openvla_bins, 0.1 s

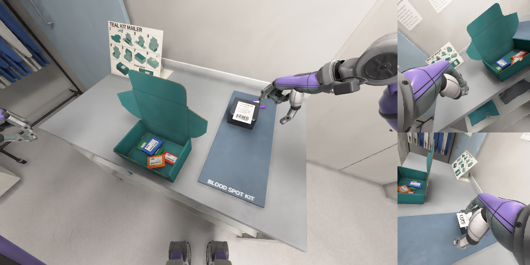R 218 -65 428, -12 63 77, -52 -70 49, 47, tips 15 5 123, 15 89 124, 6 44 74, -10 40 66. L -467 14 393, 8 44 89, -44 82 -37, 0, tips 14 -46 123, 21 -51 124, 5 -47 123, -10 -43 56. Base. Head 0 54. Camera 1362, 0 -58 -81

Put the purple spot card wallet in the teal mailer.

140 118 128 126 132 138 126 128 128 128 128 128 128 128 128 128 128 128 128 128 128 128 128 128 128 0 128 128 128 128 128 128 128 128 128 128 128 128 128 128 128 128 128
